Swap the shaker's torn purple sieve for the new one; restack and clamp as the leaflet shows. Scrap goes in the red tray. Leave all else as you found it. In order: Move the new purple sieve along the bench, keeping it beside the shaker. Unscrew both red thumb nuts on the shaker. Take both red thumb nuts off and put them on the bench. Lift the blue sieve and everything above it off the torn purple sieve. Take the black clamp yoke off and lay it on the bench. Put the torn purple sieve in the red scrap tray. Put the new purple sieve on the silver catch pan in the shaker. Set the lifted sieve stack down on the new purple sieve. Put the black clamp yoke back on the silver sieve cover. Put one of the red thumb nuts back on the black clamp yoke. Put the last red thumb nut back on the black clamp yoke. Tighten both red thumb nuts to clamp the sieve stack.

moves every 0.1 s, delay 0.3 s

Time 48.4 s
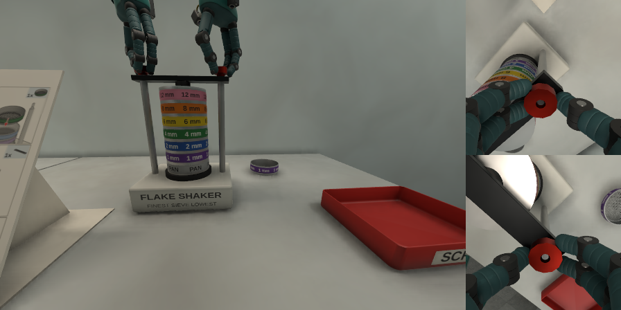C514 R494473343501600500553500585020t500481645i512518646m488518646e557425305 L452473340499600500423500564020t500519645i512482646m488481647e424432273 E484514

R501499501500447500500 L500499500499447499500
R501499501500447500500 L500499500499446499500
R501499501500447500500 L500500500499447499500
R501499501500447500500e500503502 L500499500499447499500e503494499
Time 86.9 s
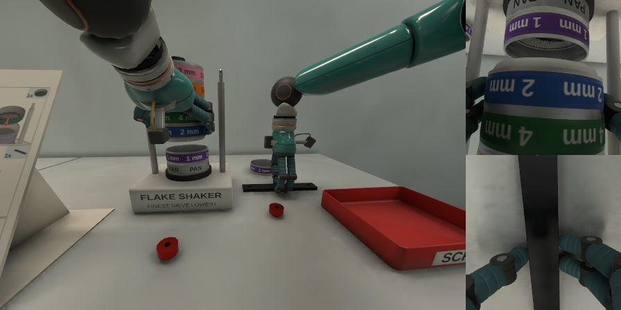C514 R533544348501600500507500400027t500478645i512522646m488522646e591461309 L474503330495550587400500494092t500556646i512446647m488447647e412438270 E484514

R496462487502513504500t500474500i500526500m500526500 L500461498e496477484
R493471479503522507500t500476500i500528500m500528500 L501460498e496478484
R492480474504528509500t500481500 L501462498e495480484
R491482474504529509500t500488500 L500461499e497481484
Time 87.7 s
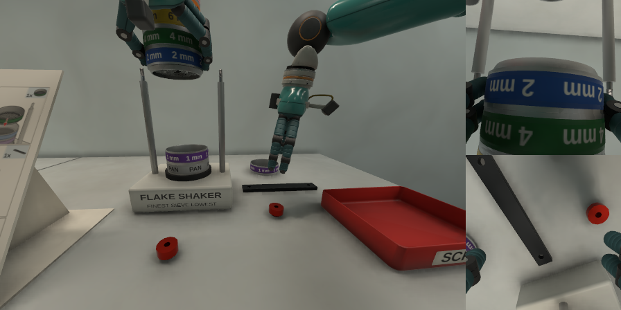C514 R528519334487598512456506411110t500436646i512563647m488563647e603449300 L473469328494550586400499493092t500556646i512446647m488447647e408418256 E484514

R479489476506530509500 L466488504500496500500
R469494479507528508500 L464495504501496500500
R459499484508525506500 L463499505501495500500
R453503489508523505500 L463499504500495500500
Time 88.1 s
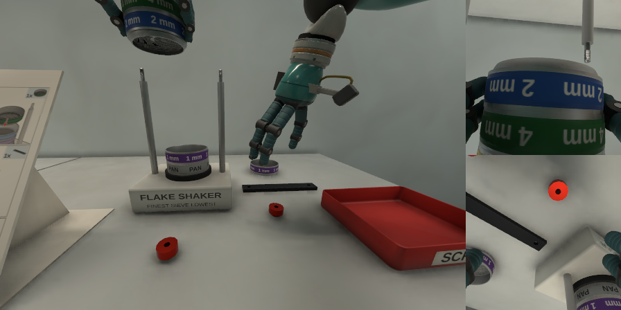C514 R523513325483595525424503435111t500435646i512563647m488564647e606446297 L465460329492550586400500490092t500556646i512446647m488447647e403415250 E484514

R450506492509521504500e429503528 L463499504500496501500e483505484
R450507494509519503500 L463499504500496501500e484505484
R451507496508518503500 L464498504501496500500e485507485
R452508499507516503500 L464499504500495500500e485507485
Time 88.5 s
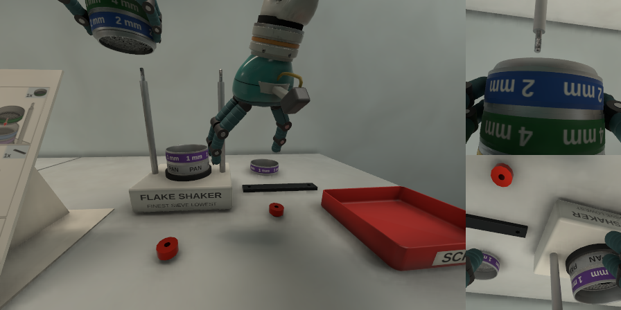C514 R505513319487590542406502466111t500435646i512564647m488564647e588447307 L449460331486550585401500484092t500556646i512446647m488447647e394419244 E484514

R457507509506511502500 L465498504500496500500e487507486
R465507518503505501500 L468498503500496500500e489505487
R476506518501502501500 L475498502
R485504513 L484497502501498500500
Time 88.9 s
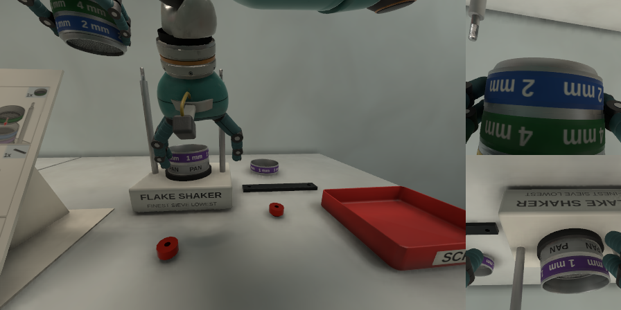C514 R482516320496583555400501492111t500435646i512564647m488564647e552450314 L431460333480550584403500477092t500556646i512446647m488447647e386422236 E484514

R493502507 L492499500
hold
hold
hold
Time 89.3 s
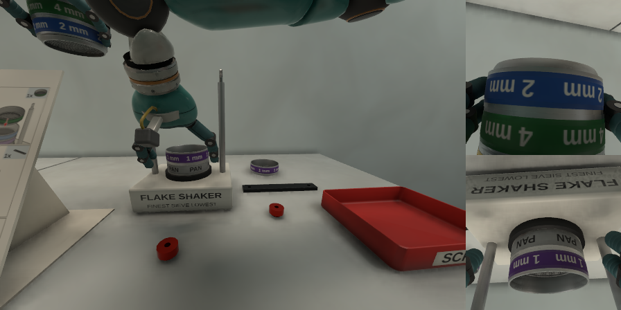C514 R474519326497583556400500494111t500435646i512564647m488564647e545453313 L423460334477550584404501474092t500556646i512446647m488447647e383424232 E484514

hold
R499500506494500500500
R498500514488500499500
R498499519485500499500
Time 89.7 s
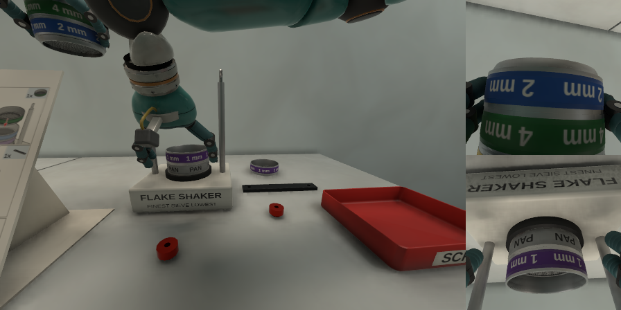C514 R474519326497583556400500494111t500435646i512564647m488564647e546453313 L423460334477550584404500474092t500556646i512446647m488447647e383424232 E484514

R498499521486500499500
R498499521489500500500
R499499521492499500500
R499500519494499500500
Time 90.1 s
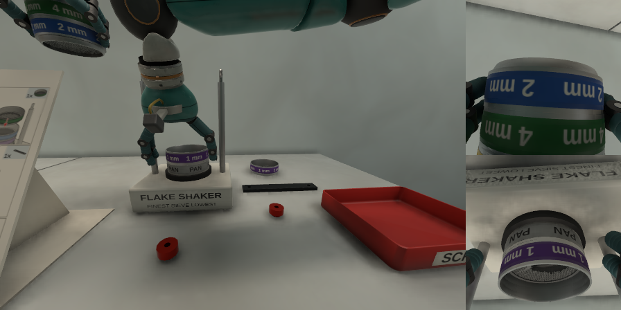C514 R474519332498591541400500494111t500435646i512564647m488564647e548454314 L423460334477550584404500474092t500556646i512446647m488447647e383424232 E484514

R499500515496500500500
R499500508
hold
R500500500500500500500
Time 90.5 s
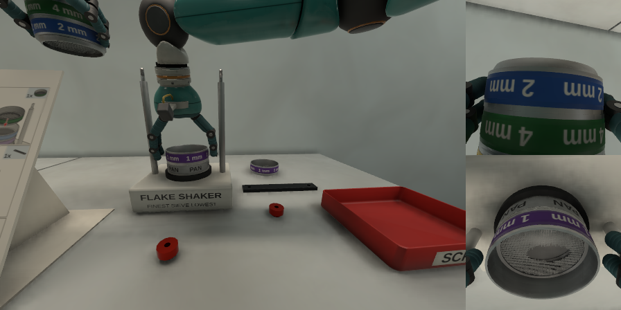C514 R473519341498596530400500493111t500435646i512564647m488563647e548456314 L423460334477550584404500474092t500556646i512446647m488447647e383424232 E484514

hold
hold
R500499499t500505500i500496500m500497500
Rt500506500i500495500m500496500
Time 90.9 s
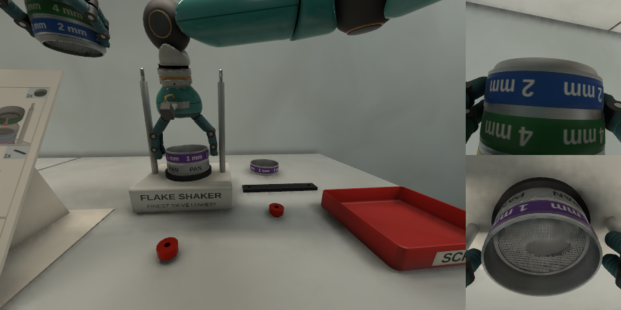C514 R473519342498596529400500493111t500435646i512564647m488563647e547456314 L423460334477550584404500474092t500556646i512446647m488447647e383424232 E484514

Rm500496500
Ri500495500m500496500
Rt500502500i500495500m500496500
Ri500495500m500496500
Rt500498500i500495500m500496500
Ri500495500m500495500
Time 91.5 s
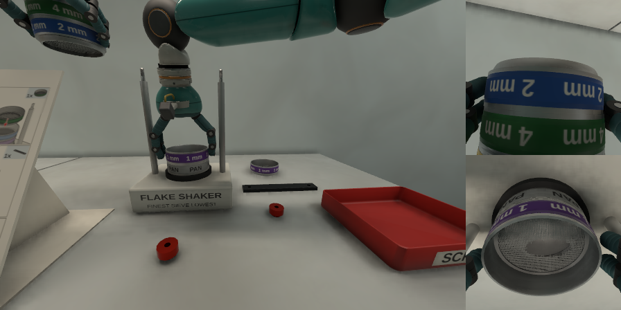C514 R473519341498596529400500494101t500440646i512558647m488559647e547456314 L423460334477550584404500474092t500556646i512446647m488447647e383424232 E484514

Ri500495500m500495500
Ri500501500m500495500
Rm500499500
Rt500511500i500494500m500495500
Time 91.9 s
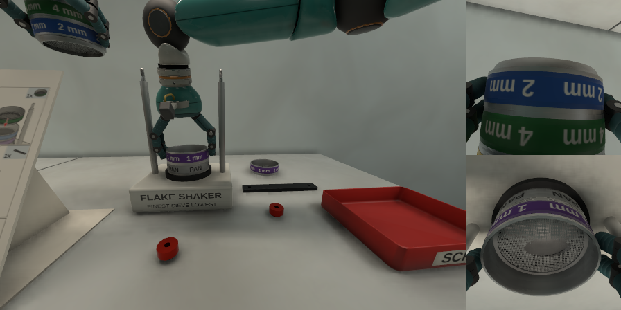C514 R473519341498596529400500493096t500438646i512552647m488552647e547456314 L423460334477550584404500474092t500556646i512446647m488447647e383424232 E484514

Rt500519500i500487500m500489500
Rt500525500i500482500m500483500
R500499500m500482500
R500494500t500524500i500480499m500480499
R500488498i500481499
R501488490e502489499
R503493480
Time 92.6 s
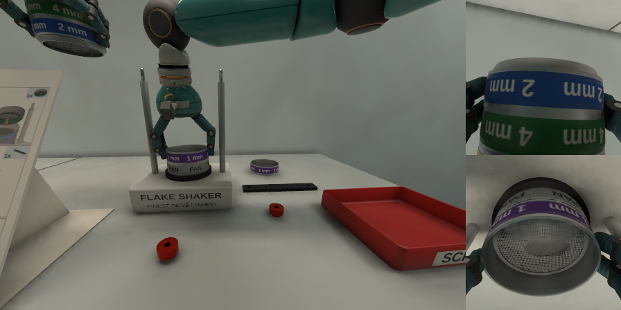C514 R473518341498596529400500493092t500442645i512551647m488551647e547456314 L423460334477550584404500474092t500556646i512446647m488447647e383424232 E484514

R508496471
R515496466
R528498468500499500500
R540500474500497500500
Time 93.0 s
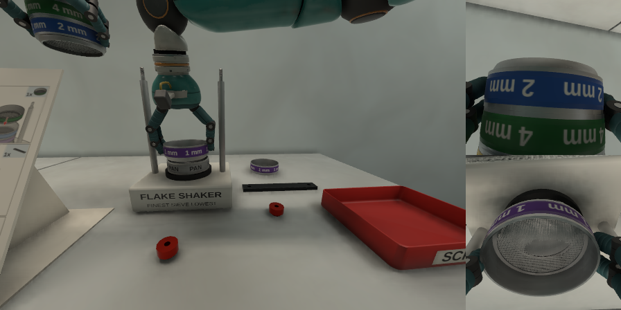C514 R474514334498596530400500493092t500442645i512550646m488551646e550452314 L423460334477550584404500474092t500556646i512446647m488447647e383424232 E484514

R548502484499492500500
R551503491499488499500e556498494
R552505496499485499500e559498489
R552505498500484500500e560499483
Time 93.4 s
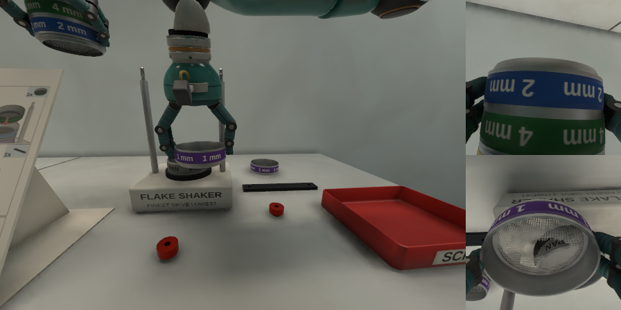C514 R489514323496595530401500488092t500442645i512550646m488551646e565451314 L423460334477550584403500474092t500556646i512446647m488447647e383424232 E484514

R552506498500485500500e560500478
R552505497500486500500e556498472
R551507495499489499500e553498469
R550506493500492500500e550494463
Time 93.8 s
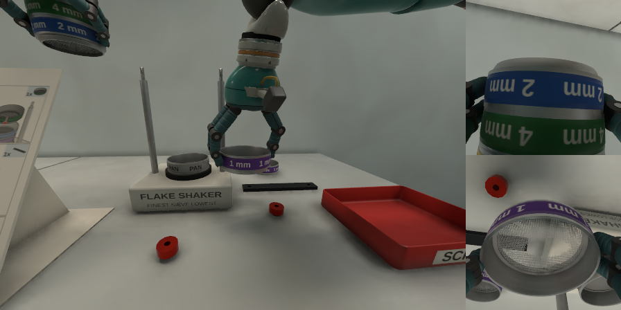C514 R512516322489595528406500466092t500442645i512550646m488551646e592450307 L423460334478549584403500474092t500556646i512446647m488447647e383424232 E484514

R551508491499494500500
R551506491500494500500
R550507490500494499500
R551507490500494499500
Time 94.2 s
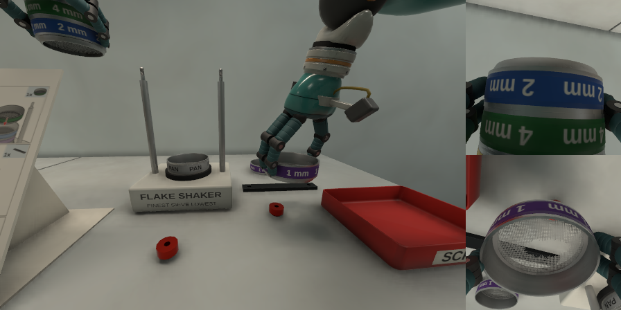C514 R531519319486595526411500454092t500442645i512550646m488551646e609449296 L423460334477550584403500474092t500556646i512446647m488447647e383424232 E484514

R551507491500494500500
R550507491500495500500
R547507491500495500500
R543506492500495500500
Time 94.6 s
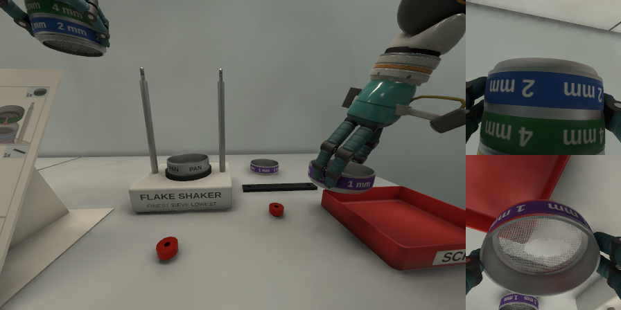C514 R556523315484596525417500445092t500442645i512550646m488551646e629445269 L423460334478550584403500474092t500556646i512446647m488447647e383424232 E484514

R533504494500496500500
R521502496
R511501498500499499500
hold
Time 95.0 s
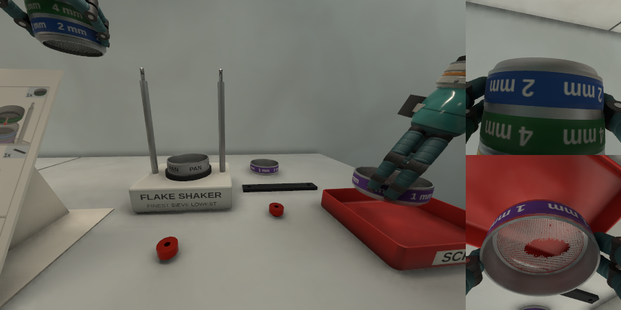C514 R572525311482595524420500440092t500442645i512550646m488551646e633441253 L423460334477549584403500474092t500556646i512446647m488447647e383424232 E484514

hold
hold
R499509499
R498518498
R499524497
